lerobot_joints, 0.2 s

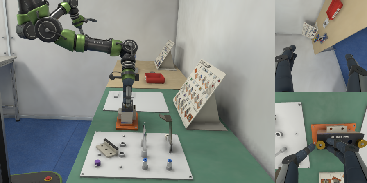R joints 5 18 65 -39 -88 -81, 553 -331 917, 0 1 -100, 19 98 1, 30, tips 0 -24 145, 12 23 147, -12 23 147. L joints 35 -4 130 0 -106 0, 469 491 1189, 71 50 -50, -41 -28 -87, 126, tips 0 75 145, 12 -74 147, -12 -74 147. Torso joints 825. Base. Camera 297 -1366 1282, 27 92 -28, 96 -27 4
{"right_j1.pos": 5.1, "right_j2.pos": 18.0, "right_j3.pos": 64.8, "right_j4.pos": -39.2, "right_j5.pos": -88.3, "right_j6.pos": -81.1, "right_grip.pos": 24, "right_thumb_x.pos": 0.0, "right_thumb_y.pos": -24.4, "right_thumb_z.pos": 145.4, "right_index_x.pos": 11.5, "right_index_y.pos": 23.0, "right_index_z.pos": 147.0, "right_middle_x.pos": -11.5, "right_middle_y.pos": 23.3, "right_middle_z.pos": 146.7, "left_j1.pos": 34.9, "left_j2.pos": -3.8, "left_j3.pos": 129.9, "left_j4.pos": 0.0, "left_j5.pos": -105.7, "left_j6.pos": 0.0, "left_grip.pos": 100, "left_thumb_x.pos": 0.0, "left_thumb_y.pos": 75.2, "left_thumb_z.pos": 145.4, "left_index_x.pos": 11.5, "left_index_y.pos": -74.1, "left_index_z.pos": 146.5, "left_middle_x.pos": -11.5, "left_middle_y.pos": -74.1, "left_middle_z.pos": 146.5, "t1.pos": 825.4, "forward.pos": 0.0, "left.pos": 0.0, "turn_left.pos": 0.0}

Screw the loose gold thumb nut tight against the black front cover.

{"right_j1.pos": 5.9, "right_j2.pos": 10.5, "right_j3.pos": 75.1, "right_j4.pos": -37.1, "right_j5.pos": -67.4, "right_j6.pos": -111.4, "right_grip.pos": 24, "right_thumb_x.pos": 0.0, "right_thumb_y.pos": -24.3, "right_thumb_z.pos": 145.4, "right_index_x.pos": 11.5, "right_index_y.pos": 23.1, "right_index_z.pos": 146.9, "right_middle_x.pos": -11.5, "right_middle_y.pos": 22.7, "right_middle_z.pos": 146.5, "left_j1.pos": 34.8, "left_j2.pos": -3.8, "left_j3.pos": 129.9, "left_j4.pos": 0.0, "left_j5.pos": -105.7, "left_j6.pos": 0.0, "left_grip.pos": 100, "left_thumb_x.pos": 0.0, "left_thumb_y.pos": 75.2, "left_thumb_z.pos": 145.4, "left_index_x.pos": 11.5, "left_index_y.pos": -74.1, "left_index_z.pos": 146.5, "left_middle_x.pos": -11.5, "left_middle_y.pos": -74.1, "left_middle_z.pos": 146.5, "t1.pos": 825.4, "forward.pos": 0.1, "left.pos": -0.1, "turn_left.pos": 0.0}
